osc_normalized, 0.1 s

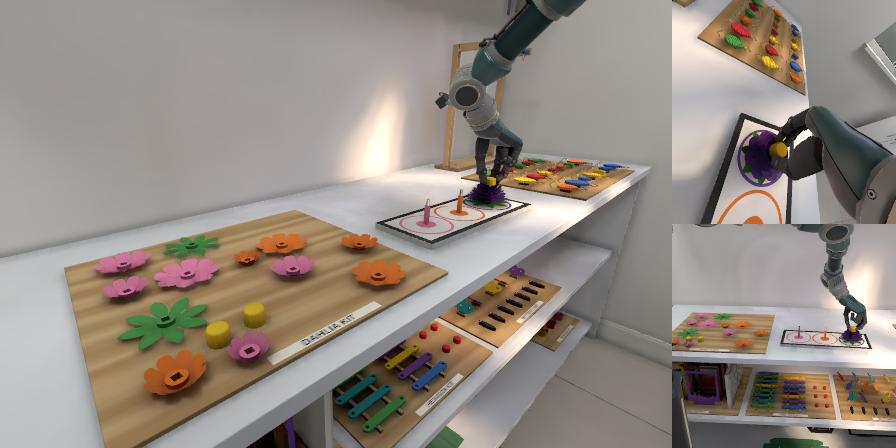R 265 -700 78, 0 0 -100, -54 -84 0, 20, tips 15 28 124, 24 62 125, 7 63 126, -10 42 59, -22 41 53. Base. Camera 100 158 261, 54 -77 -35, -82 -57 -2

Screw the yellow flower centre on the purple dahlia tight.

[0.003, 0.001, -0.003, 0.002, 0.000, -0.112, 0.91, 0.000, 0.000, 0.000, 0.001, -0.006, -0.003, 0.000, 0.000, 0.000, 0.000, 0.000, 0.000, 0.000, 0.000, 0.000, 0.000, 0.000, 0.000]
